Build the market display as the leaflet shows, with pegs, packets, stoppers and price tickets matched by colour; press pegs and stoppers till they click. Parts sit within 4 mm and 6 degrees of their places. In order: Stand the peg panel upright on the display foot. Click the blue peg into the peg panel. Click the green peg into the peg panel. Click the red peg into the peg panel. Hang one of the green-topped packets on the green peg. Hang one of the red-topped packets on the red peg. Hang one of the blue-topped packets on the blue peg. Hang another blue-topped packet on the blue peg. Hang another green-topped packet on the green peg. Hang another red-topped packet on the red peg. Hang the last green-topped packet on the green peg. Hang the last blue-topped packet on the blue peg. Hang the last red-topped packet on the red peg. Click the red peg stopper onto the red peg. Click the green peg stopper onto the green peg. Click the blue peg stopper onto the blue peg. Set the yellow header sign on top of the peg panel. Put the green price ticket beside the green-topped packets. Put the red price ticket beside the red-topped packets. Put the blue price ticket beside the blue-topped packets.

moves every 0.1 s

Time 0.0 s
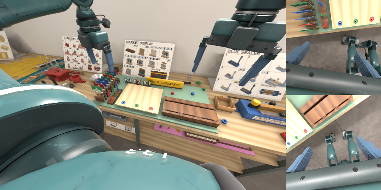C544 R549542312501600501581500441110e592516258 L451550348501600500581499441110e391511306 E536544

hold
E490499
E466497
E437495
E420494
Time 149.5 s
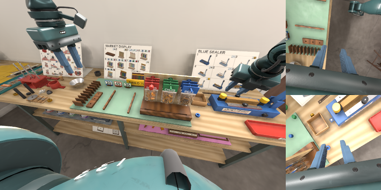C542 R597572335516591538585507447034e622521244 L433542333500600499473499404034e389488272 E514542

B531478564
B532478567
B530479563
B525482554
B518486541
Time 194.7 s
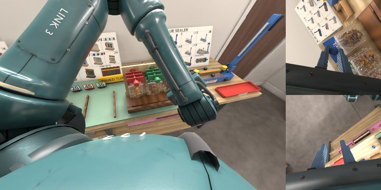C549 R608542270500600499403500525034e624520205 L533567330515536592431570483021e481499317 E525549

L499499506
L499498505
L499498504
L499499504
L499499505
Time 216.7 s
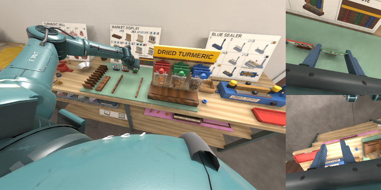C549 R608543270499600499403500525034e624520204 L479605409515577563598499478059e418533333 E525549

L505486446498501500500e477490489
L504490443e479493489
L505493442498501501500e481496490
L506493442498501501500e486496492
L508494442498501501500e494496496
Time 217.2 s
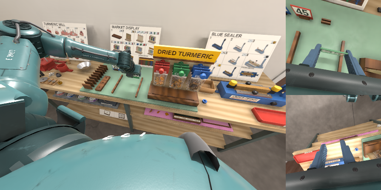C549 R608542270499600499403500525034e624520205 L482600382515578560597499477059e407529327 E525549

L510494443499501501500e499496499
L514494445499502501500e510496504
L520496447500502502500e521495511
L529497452e538494517
L538499458501501501500e553495520
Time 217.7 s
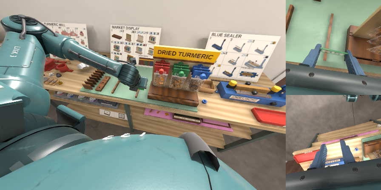C549 R608543270500600499403500525034e625520205 L492596350515579560597501474059e416527331 E525549

L547500469e564498518
L553501478501500500500e568501514
L556503487501499499500e565504508
L557504492501498498500e562507502
L557505498501498498500e555509498
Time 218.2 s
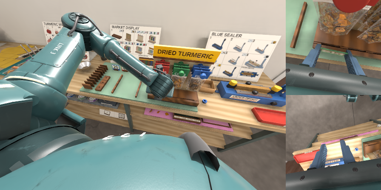C549 R608542270500600499403500525034e624520205 L520597339514578562597501476059e451528337 E525549

L554505503501499498500e546509495
L540505505500499498500e533508494
L525504505
L512502504
hold
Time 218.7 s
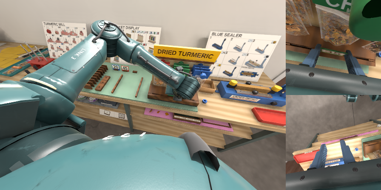C549 R608542270500600499403500525034e624520205 L539599340515577562597499478059e467531335 E525549

hold
hold
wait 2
L500501501
L500503502
L500505502
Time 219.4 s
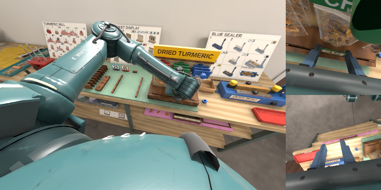C549 R608542270500600499403500525034e624520205 L539600341515577562597499477059e467532335 E525549

L500505502
L500505501
L500505500
L500505500
L500505500
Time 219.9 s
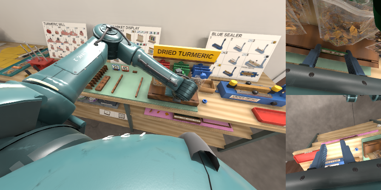C549 R608542270500600499403500525034e624520205 L539602341515577562597499477059e467533335 E525549

L500506500
L500505500
L500505500
L500505500
L500505500
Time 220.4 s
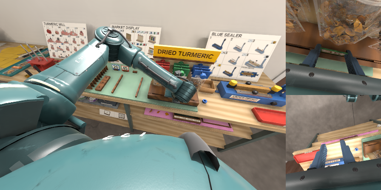C549 R608542270500600499403500525034e625520205 L539605342515576563597499477059e468535335 E525549

L500500500500500500500
hold
hold
hold
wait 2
L500500500500500500514
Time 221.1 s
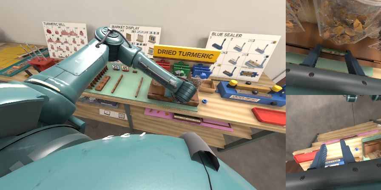C549 R608542270499600499403500525034e624520205 L539605341515577563597499477059e467535335 E525549

L500500500500500500513
hold
hold
hold
hold
hold
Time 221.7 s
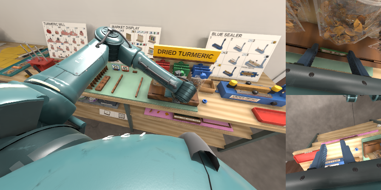C549 R608542270500600499403500525034e624520205 L539605341515577563597499477072e467535335 E525549

L500497498
L499492494
L498488491
L496486489
L480489491500501500500
